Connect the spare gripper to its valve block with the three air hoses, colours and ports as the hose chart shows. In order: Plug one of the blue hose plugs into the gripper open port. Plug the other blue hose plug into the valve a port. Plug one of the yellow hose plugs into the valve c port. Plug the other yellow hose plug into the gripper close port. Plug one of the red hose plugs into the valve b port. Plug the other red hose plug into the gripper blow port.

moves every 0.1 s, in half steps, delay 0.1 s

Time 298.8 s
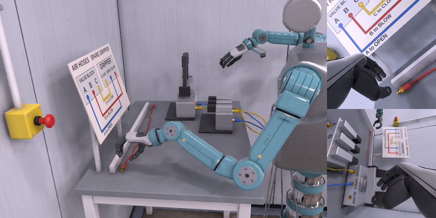C521 R578591644453577544421486440026t515526624i521568626m504567625e690565639 L458638497452587512586550489026t515474624i521432625m504432625e560633452

L497504506499500496500t500499500i500502500m500502500
L493506511496500487500t500498500i500501500m500501500
L485512524491498477500t500493499i500504499m500502499
L480518532486498468500t500501500i500499500m499500500
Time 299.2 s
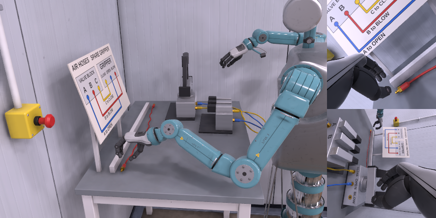C521 R578591644453577544421486440026t515526624i521568626m504567625e690565639 L457639498457590510589544488024t515472624i521434625m504433625e559633453

L477524535484498466500t500496500i500503500m500502500
L480528532486498470500t500502501i500499501m500500501
L487534525490498483500t500497500i500501500
L494536513t500502500i500499500
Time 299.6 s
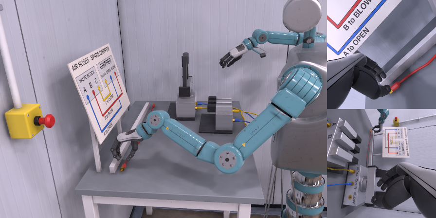C521 R578591644453577544421486440026t515526624i521568626m504567625e690565639 L454645505477597500596522486020t515470624i521435625m504434625e548625463

L499528506
L500520500500500502500
L502518498
L504520499
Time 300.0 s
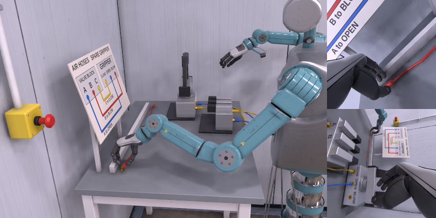C521 R578591644453577544421486440026t515526624i521568626m504567625e690565639 L453650506478597499597522486022t515472624i521434625m504435625e548625466

L506518499501500496500
L506516499500500488500
L506518499497500475500
L508520499494500467500m500501500
